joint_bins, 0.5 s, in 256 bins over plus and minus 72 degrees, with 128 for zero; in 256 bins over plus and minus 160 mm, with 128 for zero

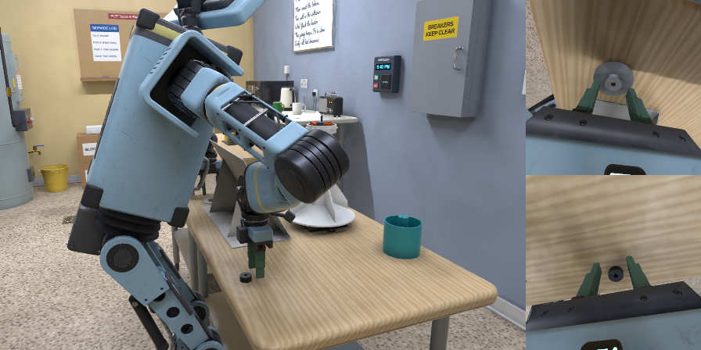R joints 72 63 -114 142 -150 74 -87, 177 -250 28, 0 0 -100, 0 -100 0, 45. L joints 97 97 -125 124 70 -45 -60, 224 431 41, 0 -17 -98, 100 0 0, 48. Torso joints 450. Base. Camera -125 -1123 494, 34 91 -24, 94 -35 -1

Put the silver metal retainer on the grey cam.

128 128 128 128 128 128 128 105 126 125 126 126 126 131 130 104 128 128 128 128
